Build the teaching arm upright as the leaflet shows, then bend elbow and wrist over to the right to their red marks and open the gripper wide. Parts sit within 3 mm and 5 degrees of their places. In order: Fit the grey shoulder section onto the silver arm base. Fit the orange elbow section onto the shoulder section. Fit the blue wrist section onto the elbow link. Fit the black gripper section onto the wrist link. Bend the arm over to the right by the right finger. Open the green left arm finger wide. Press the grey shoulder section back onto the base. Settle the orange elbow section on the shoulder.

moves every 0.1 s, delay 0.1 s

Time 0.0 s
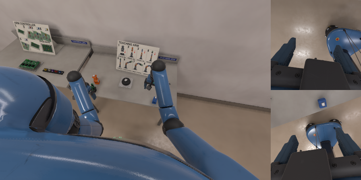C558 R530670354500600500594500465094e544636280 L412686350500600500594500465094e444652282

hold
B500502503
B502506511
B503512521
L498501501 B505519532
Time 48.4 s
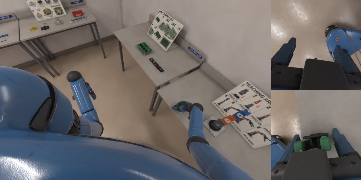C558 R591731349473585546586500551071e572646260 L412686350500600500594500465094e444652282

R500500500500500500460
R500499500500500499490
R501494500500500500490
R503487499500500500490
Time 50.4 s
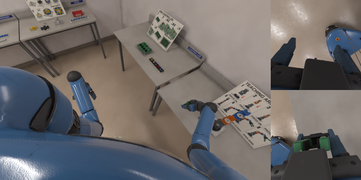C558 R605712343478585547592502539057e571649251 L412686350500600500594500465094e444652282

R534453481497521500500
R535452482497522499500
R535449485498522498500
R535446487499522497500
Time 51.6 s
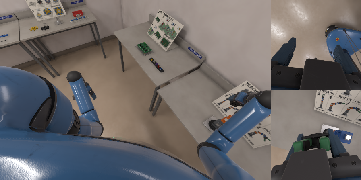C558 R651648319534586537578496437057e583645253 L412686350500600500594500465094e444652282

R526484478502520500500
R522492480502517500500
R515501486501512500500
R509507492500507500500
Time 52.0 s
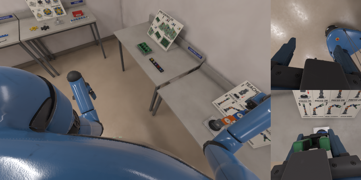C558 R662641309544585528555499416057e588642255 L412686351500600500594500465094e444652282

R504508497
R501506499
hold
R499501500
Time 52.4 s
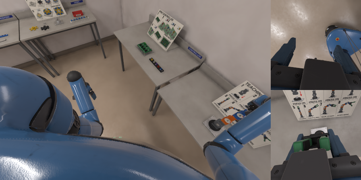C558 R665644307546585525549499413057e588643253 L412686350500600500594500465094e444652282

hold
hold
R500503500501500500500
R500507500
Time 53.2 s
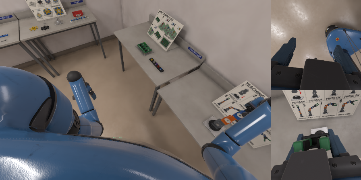C558 R665649307546585526549500413057e586644252 L412686351500600500594500465094e444652282

R500509499
R500507500
R500508500
hold
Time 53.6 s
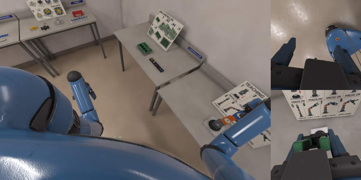C558 R665651307547584526549500413057e585645251 L412686351500600500594500465094e445652282

hold
R500502500
R500498500
R500497500
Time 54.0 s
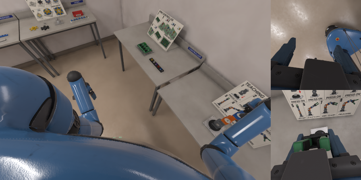C558 R664651307546585526549500413057e585645251 L412686351500600500594500465094e444652282

hold
R499497499
hold
R499497499500500500521
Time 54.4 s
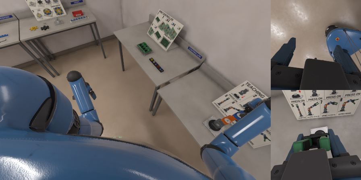C558 R664651307546585526549500413057e585645251 L412686350500600500594500465094e444652282

hold
hold
hold
R499498499
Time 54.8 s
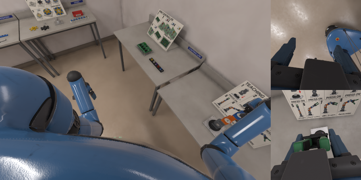C558 R664650307546585526549500413068e585645251 L412686350500600500594500465094e444652282

hold
R500500500
R498496499
R494490497
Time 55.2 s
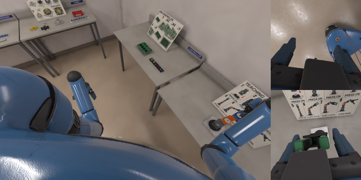C558 R664650307546585526549500413078e585645251 L412686351500600500594500465094e444652282

R489483493501500499500
R486479490502500497500
R487484491506500489500
R490490493511499480500
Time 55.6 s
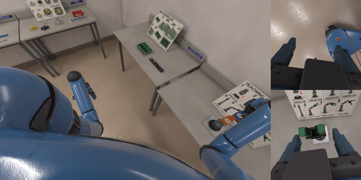C558 R660642304550582528549500413078e584646250 L412686350500600500594500465094e444652282

R495489495514499475500
R501486496515500474500
R507485497515501475500
R510486497513501477500
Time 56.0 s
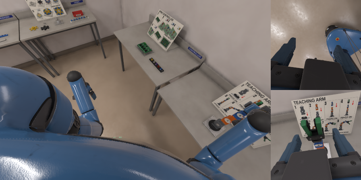C558 R658637302574552542550499413078e567653238 L412686351500600500594500465094e444652282

R508490497510500482500
R505493498508500487500
R502496499505500493500
hold
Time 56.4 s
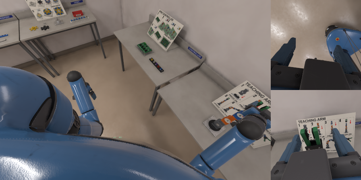C558 R661633301584527547549500413078e557654229 L412686351500600500594500465094e444652282

hold
hold
R501500500500500500460
R501500499500500500460
R500500499500500500460
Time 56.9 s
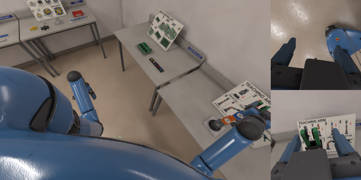C558 R661633301584526547549500413078e556654229 L412686351500600500594500465094e444652282

hold
R500500500500500500460
R500500500500500500462
hold
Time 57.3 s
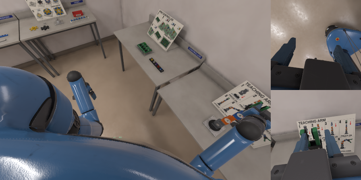C558 R661633301584526547549500413038e556654229 L412686351500600500594500465094e444652282

hold
hold
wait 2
R499500501
R501500502499500499500
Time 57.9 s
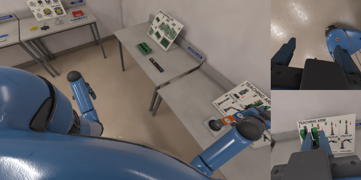C558 R661633300584526547549500413018e556654229 L412686351500600500594500465094e444652282

R506502504
R508502505500500500500
R508502505
R507502505
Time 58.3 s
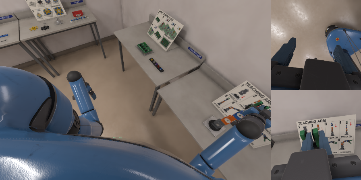C558 R663634302584526547549499413018e558654230 L412686351500600500594500465094e444652282

R505502503
R502501501
hold
hold
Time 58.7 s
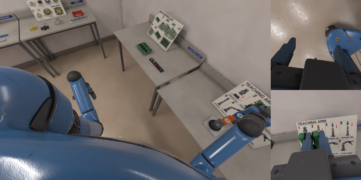C558 R665635303584526547549499413018e559654231 L412686351500600500594500465094e444652282

hold
R500500500500500500481
hold
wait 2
R501500499
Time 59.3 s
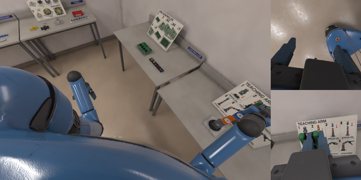C558 R665635304584526547549499413014e559654231 L412686351500600500594500465094e444652282

R502499496502500501500
R504499491504500502500
R508501483508500504500
R513503475511500507500
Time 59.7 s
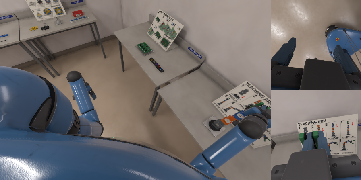C558 R666635302584526548549503413014e559654230 L412686350500600500594500465094e444652281

R517506467514500508500
R520509462516501509500
R521514461517501510500
R521518462517500511500
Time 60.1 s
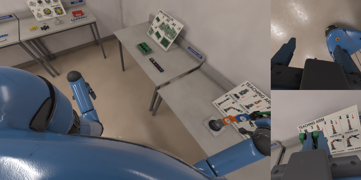C558 R673638290581524554547529417014e558654228 L412686350500600500594500465094e444652281

R520521463517500510500
R518524466517500510500
R517527468517501511500
R516530470517501511500
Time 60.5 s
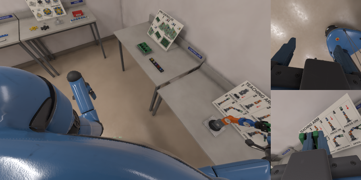C558 R681647275577520561540559430014e559654227 L412686350500600500594500465094e444652281

R515532473518500511500
R514533477518500511500
R512533482518501511500
R510531487519500512500
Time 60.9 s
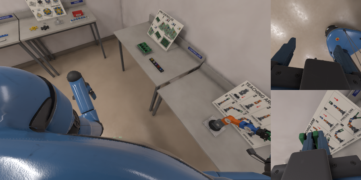C558 R687661264574514566528582451014e564654226 L412686350500600500594500465094e444652282

R508529491520500513500
R506527494521500513500
R503527497521500513500
R501527500521500513500
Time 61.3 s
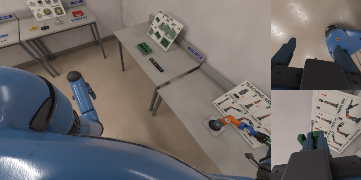C558 R690673260572505569512597479014e570653225 L412686351500600500594500465094e444652282

R500528502521500513500
R499528504521500513500
R497525506520500513500
R496520507520500513500
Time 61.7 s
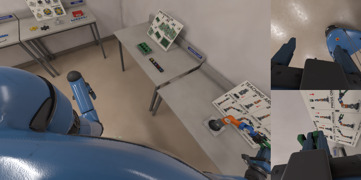C558 R689685260572495569494599513014e576651225 L412686351500600500594500465094e444652282

R497515507521500513500
R498512507521499513500
R498509507520499513500
R497508507520500513500
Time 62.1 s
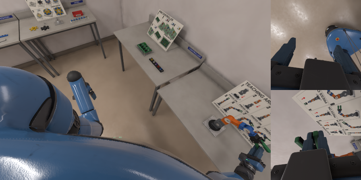C558 R688692263573487567477587543014e583649225 L412686351500600500594500465094e444652282

R497506506516500510500
R499503504510499507500
R500501503
R500499502502500502500
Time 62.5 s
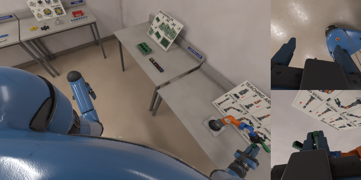C558 R687695264576482563466571562014e588647227 L412686351500600500594500465094e444652282

hold
hold
R501498501501500501522
hold
hold
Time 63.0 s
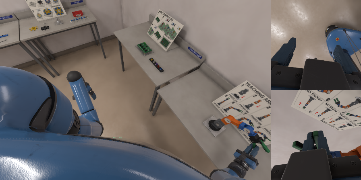C558 R687695264576482563465570562013e588647227 L412686351500600500594500465094e444652282

hold
hold
hold
R499501499
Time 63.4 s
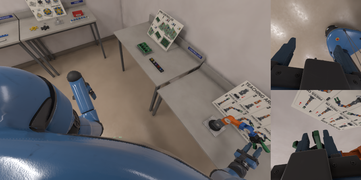C558 R687695265576482563465569563035e588647227 L412686351500600500594500465094e444652282

R495502496
R491502493499499500500
R491495489494499496500
R494487486487499491500
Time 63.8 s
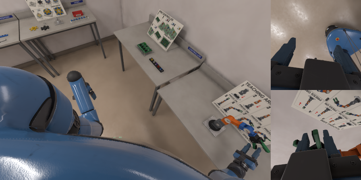C558 R685695263576482563464570562035e585648226 L412686350500600500594500465094e444652282

R497481487480500489500
R502477490476500487500
R509478496477500487500
R514483503482500489500
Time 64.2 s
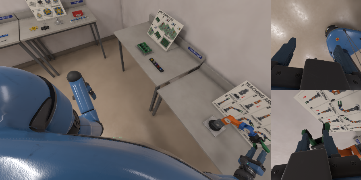C558 R684688258573489568476589540035e574652224 L412686351500600500594500465094e444652282

R514490507491500494500
R514494510497500498500
R513498511
R505502505
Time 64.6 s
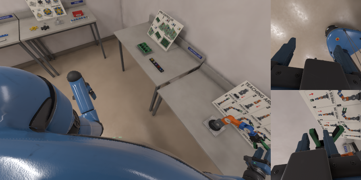C558 R690682260572493569487596524035e577652225 L412686351500600500594500465094e445652282

hold
hold
hold
hold
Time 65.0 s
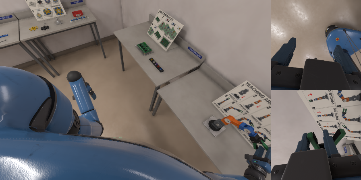C558 R690683261572494569486596523035e576651225 L412686350500600500594500465094e444652282

R499500500
hold
hold
hold
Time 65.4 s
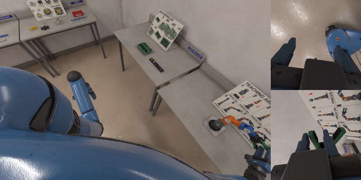C558 R689683261572494569486596524035e576651225 L412686350500600500594500465094e444652282

R499499499
hold
R500500500500500500464
hold
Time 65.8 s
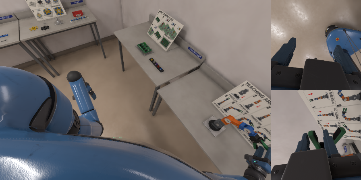C558 R689682261572494569486596524035e576651225 L412686351500600500594500465094e444652282

hold
hold
hold
hold
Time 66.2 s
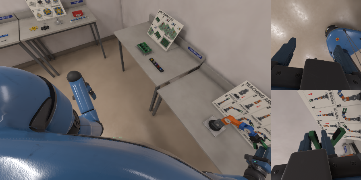C558 R689683261572494569486596524020e576651225 L412686350500600500594500465094e444652282

hold
hold
R500498499499500499500
R500497499495500497500
R501495498489500494500
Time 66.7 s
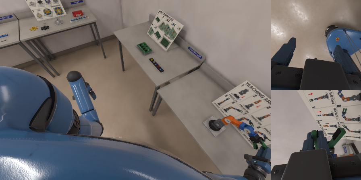C558 R689682260572494569487597522014e576651225 L412686350500600500594500465094e444652282

R501493498483500490500
R500491499480500488500
R500489500479500488500
R500490501482500489500
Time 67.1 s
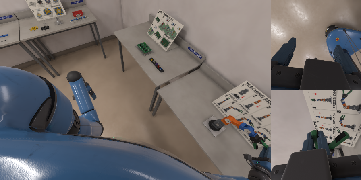C558 R690680260572500570500600499014e573652225 L412686351500600500594500465094e444652282

R499493501487500492500
R499496501492500495500
hold
hold
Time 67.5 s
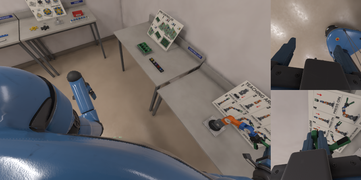C558 R690676260572506569512597478014e570653225 L412686351500600500594500465094e444652282

R500500500
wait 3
R501500501
hold
hold
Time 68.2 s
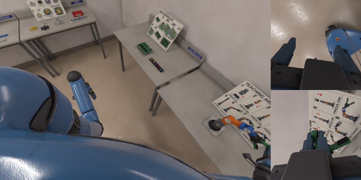C558 R690676261572506569512597478014e571653225 L412686351500600500594500465094e444652282

hold
R501500500500500500531
hold
hold
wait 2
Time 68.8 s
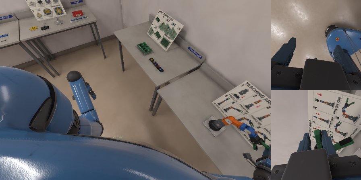C558 R690677260572507569512597478037e571653225 L412686351500600500594500465094e444652282

hold
R497499498
R494499494
R488498488
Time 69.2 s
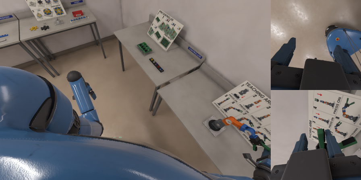C558 R690676260572506569512597478045e570653225 L412686351500600500594500465094e444652282

R481497481
R476497477
R475497476
R479498479
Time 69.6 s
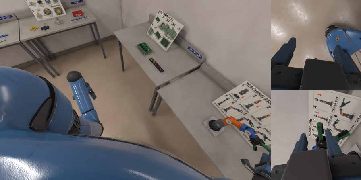C558 R682676253572507569512597478045e563654225 L412686351500600500594500465094e444652282

R486499486
R492500492
hold
hold
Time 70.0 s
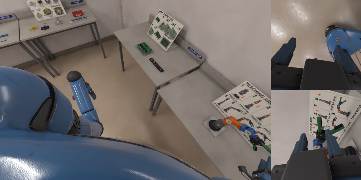C558 R675675246572507569512597478045e557654225 L412686351500600500594500465094e444652282

hold
R500500500
R499502502499499500531
R498504507496498500500
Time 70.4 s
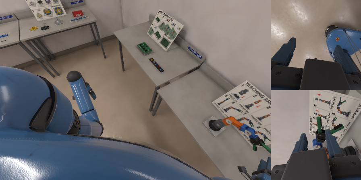C558 R675675246572507569512597478045e557654225 L412686351500600500594500465094e444652282

R496509515490496499500
R494515526484494498500
R490518535479492497500
R487519542475490494500
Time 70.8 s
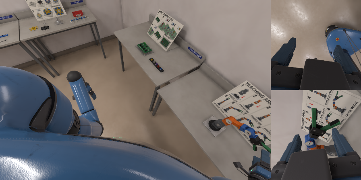C558 R673680255567518572516591462076e557654226 L412686351500600500594500465094e444652282

R484520546473490492500
R480521548473490491500
R477522547472490491500
R474523545472491491500
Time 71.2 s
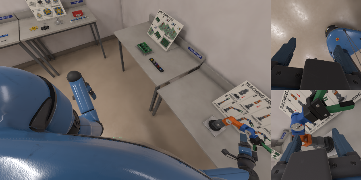C558 R665690275560540569534566433076e553654226 L412686351500600500594500465094e444652282

R476523539473494491500
R481521532474496491500
R489514527477498489500
R496507525481500487500
